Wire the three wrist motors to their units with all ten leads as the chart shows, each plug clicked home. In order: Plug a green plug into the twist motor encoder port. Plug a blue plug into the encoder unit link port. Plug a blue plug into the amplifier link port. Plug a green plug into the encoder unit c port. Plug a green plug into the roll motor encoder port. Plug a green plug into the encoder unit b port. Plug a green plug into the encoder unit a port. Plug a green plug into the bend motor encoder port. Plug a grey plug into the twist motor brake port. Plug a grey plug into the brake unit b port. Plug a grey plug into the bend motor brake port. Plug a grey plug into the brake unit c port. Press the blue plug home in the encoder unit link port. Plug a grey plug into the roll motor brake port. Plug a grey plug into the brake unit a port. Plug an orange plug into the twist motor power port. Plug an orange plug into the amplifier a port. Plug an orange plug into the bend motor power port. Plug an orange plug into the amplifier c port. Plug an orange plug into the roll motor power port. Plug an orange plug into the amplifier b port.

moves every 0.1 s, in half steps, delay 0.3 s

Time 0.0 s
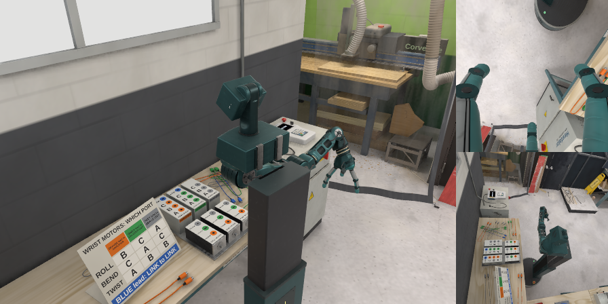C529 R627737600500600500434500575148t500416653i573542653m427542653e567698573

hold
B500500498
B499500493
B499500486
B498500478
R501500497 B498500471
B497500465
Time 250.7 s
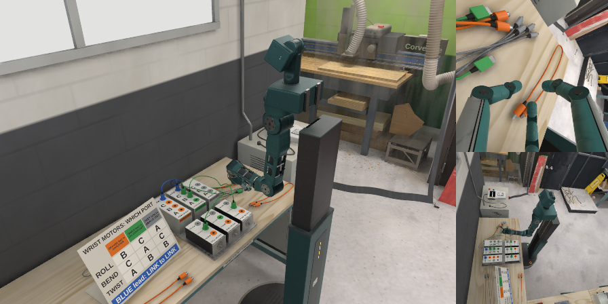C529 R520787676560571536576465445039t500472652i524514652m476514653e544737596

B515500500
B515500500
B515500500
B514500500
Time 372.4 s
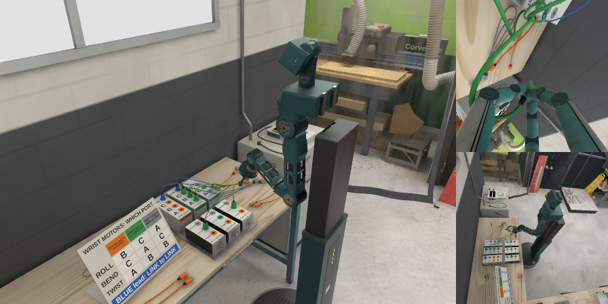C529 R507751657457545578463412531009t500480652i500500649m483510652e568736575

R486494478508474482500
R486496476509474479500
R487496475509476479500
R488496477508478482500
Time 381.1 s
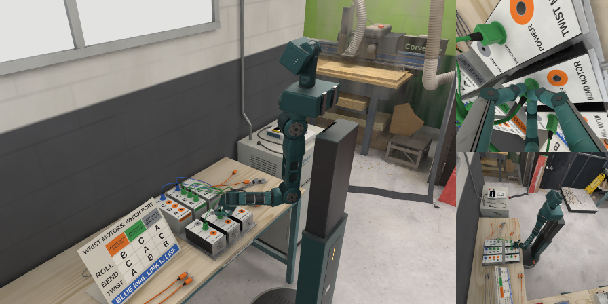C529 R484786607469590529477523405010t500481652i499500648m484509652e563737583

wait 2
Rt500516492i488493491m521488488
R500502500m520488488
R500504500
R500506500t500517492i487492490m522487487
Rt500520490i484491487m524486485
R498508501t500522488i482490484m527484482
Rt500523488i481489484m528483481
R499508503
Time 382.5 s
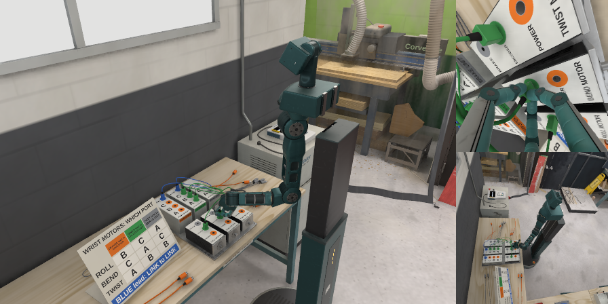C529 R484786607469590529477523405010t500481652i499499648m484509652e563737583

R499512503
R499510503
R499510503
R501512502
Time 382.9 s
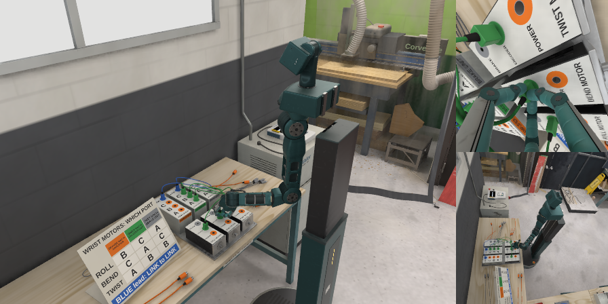C529 R484787607469590529477523405010t500481652i499499648m484509652e563737583

hold
hold
R499508503
R499506503
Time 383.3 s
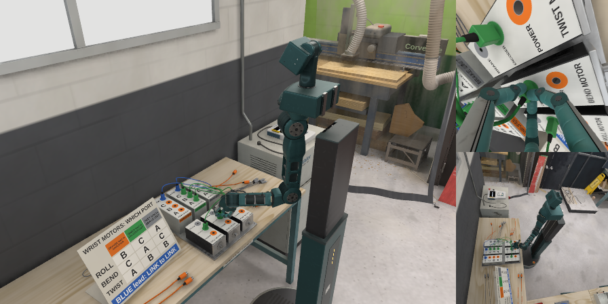C529 R484788607468590529477523405010t500481652i499499648m484510652e563737583

R499504503
R499502503
R499500503
R499498503
R499496503
Rt500520490i484491487m525485484
R500496500t500522488i482490485m526484482
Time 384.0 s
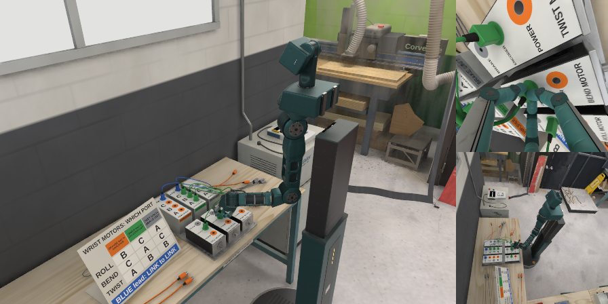C529 R484788607469590529477523405010t500481652i499499648m484510652e563737583

R500494500i481490484m528483481
Rm528483481
Rm528483481
hold
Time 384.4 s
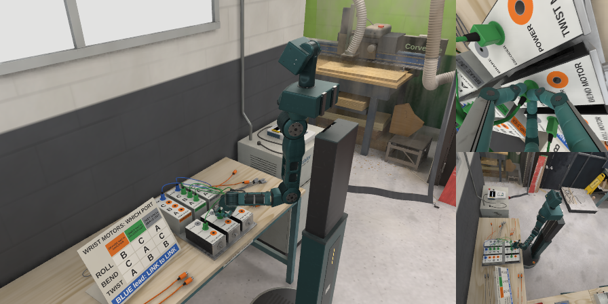C529 R484787607469591529477522405010t500481652i499499649m484510652e563737583

hold
hold
R502500499500500500500
hold
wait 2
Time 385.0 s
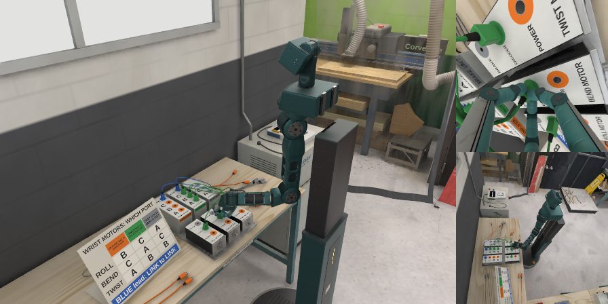C529 R484787607470591529477522405010t500481652i499499649m484509652e563737583

R500500500
hold
Rm528483481
Rm528483481
Rm528483481
Rt500512495i490495493m515491492
Rt500501500i499500500m501500500
Rt500499500i501500500m499500500
Rt500499500i502501500m499501500
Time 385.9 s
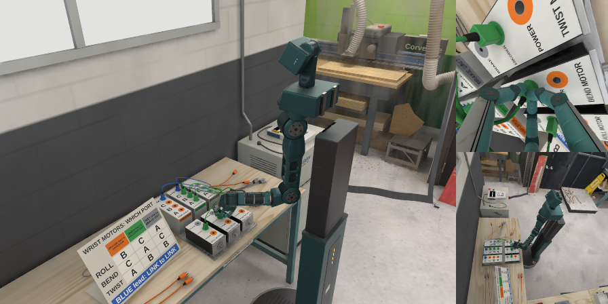C529 R484787607470591529477522405010t500481652i499499649m484510652e563737583

Rt500498499m499501499
Rt500498499i503502500m498501499
Rt500493500i512507502m494503500
Rt500494500i518510503m495503500
Rt500497500i517510503m498501500
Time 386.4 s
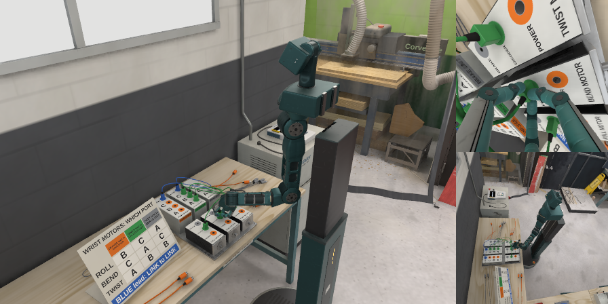C529 R484787607469591529477522405013t500478653i500500649m481511653e563737583

Rt500502500m501499500
R502494499t500504500i506503501
R504486498t500503500
R504480498
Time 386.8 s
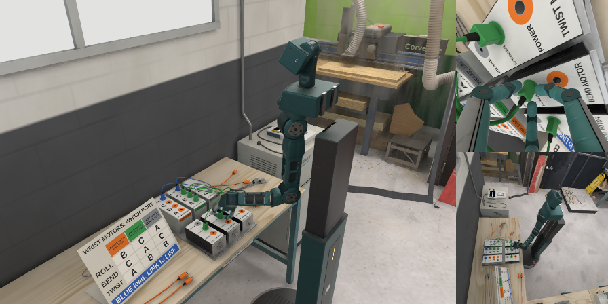C529 R484787607469591529477522405032t500472652i515509651m477514652e563737583

R503480497
R505476496m501500500
R506466493
R509460490
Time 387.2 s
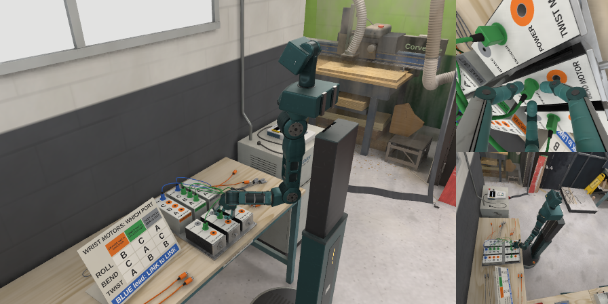C529 R484785607469591529477522405033t500475652i521512652m478513652e563737583

R512460488
R512462488
R512462488
R512460488
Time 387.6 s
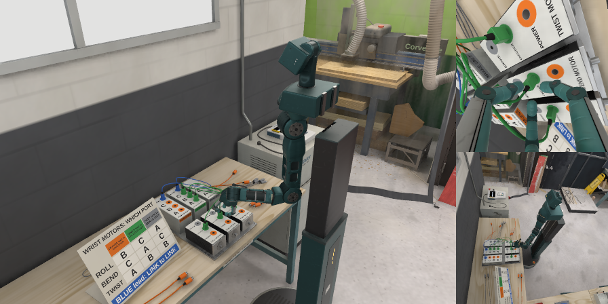C529 R486778606469591529477522405032t500475652i521512652m479512652e564737583

R512460488
R509470490
R504484494
hold
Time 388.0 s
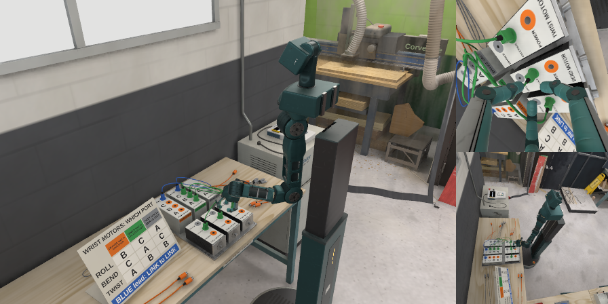C529 R489770603469591529477522405032t500475652i521512652m479512652e565737583

hold
hold
R501496502499502507500t500502499i498499499m502499499
R502492504497506514500t500505499i494497498m506496498
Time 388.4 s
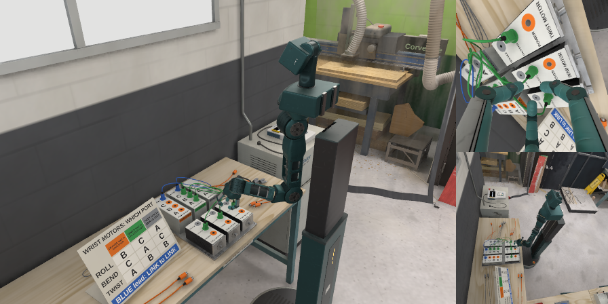C529 R490765602469591529477522405032t500475652i521512652m479512652e565737583

R504488505495510519500t500501500i499499500m501499500
R505484507493512525500t500503499i496497499m505497499
R506480508493514529500t500499501i502501501m498501501
R506478508493514529500i502501501
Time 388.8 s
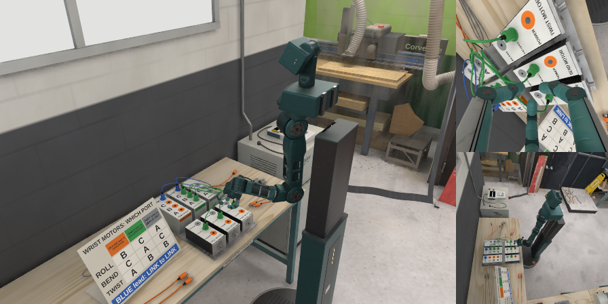C529 R490764602464589528473519406026t500478652i518510651m482510651e566737584

R505480511492516527500
R504482514491518525500t500499500
R502484516491520525500
R503484518492522523500
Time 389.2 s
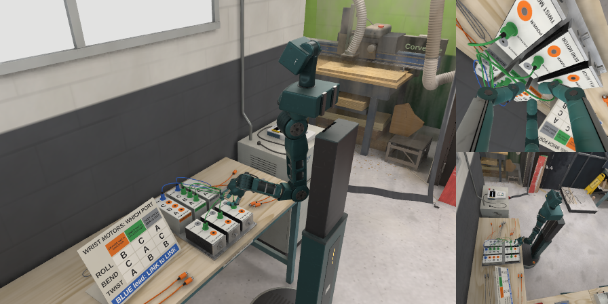C529 R491760604450582528461507408027t500478653i519511652m481511652e573736585

R504486520494522522500
R502488521494522522500
R503490523491524521500
R502490525491524521500
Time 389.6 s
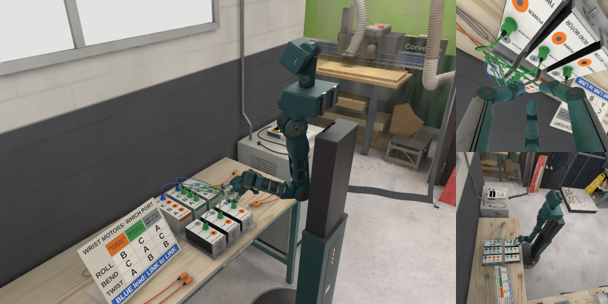C529 R491756607440574531447493415029t500477652i520511652m481511652e577735585

R502490525493524520500
R502492525493526520500
R502492525493526520500
R503494527493526520500
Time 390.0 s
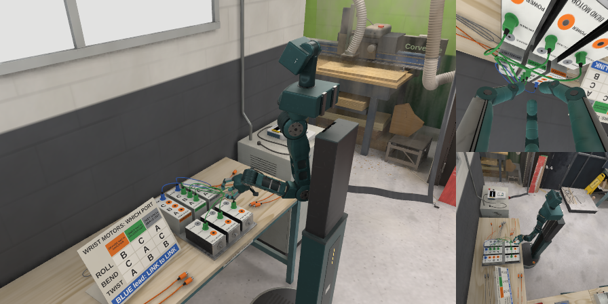C529 R491754613435566538436479426029t500477652i520511652m481511652e579735585

R503494527493524520500
R504494526495524519500
R504494526495526519500
R504496526492526518500
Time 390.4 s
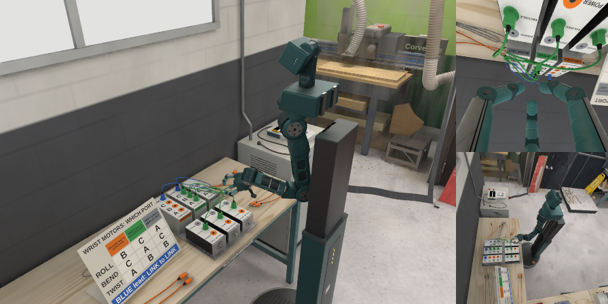C529 R492752618434558547427466441029t500477652i520511652m481511652e579735583

R504496526493524520500
R504496526495524519500
R505496528495526519500
R505496528493526520500
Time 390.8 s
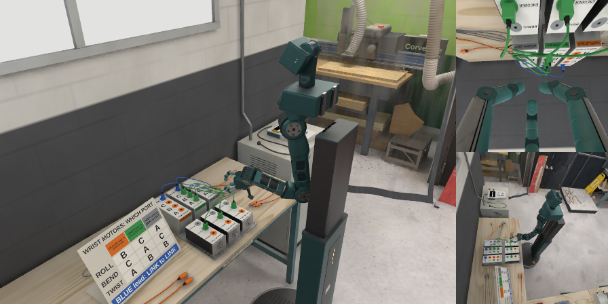C529 R493751624436552557424452457029t500477652i520511652m481511652e578735582

R505496528493526520500
R505496528495526519500
R506498526495526519500
R506500526495524519500
